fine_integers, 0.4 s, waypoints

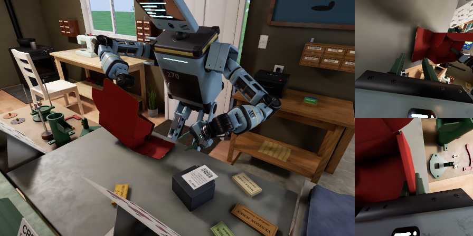R 531 -158 906, 37 -29 -88, 7 -94 34, 9. L 478 290 879, 21 -73 -65, 0 -67 75, 46. Base. Camera 1112 695 1424, -72 -50 -48, -58 81 2
53126,-15754,90626,27628,1882,5091,884,47837,28995,87860,22901,1040,2383,4551,0,0,0

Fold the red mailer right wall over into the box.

51625,-15838,85057,29921,611,5333,0,47824,28981,87900,22902,1034,2384,4551,-3,-5,-3
